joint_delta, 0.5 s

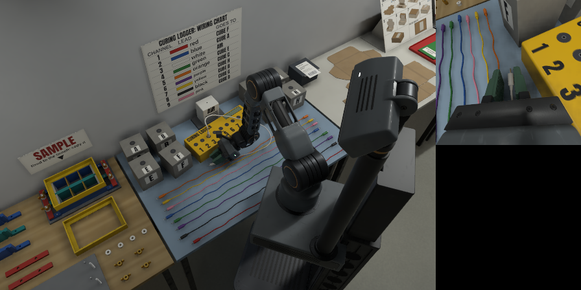R joints 44 54 118 90 60 8, 435 -133 41, 63 59 -50, 68 -73 0, 22. Torso joints 549. Base. Camera 79 667 1242, 24 -57 -78, -94 -34 -4

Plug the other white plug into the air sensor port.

R491517504554497475500 B500500500
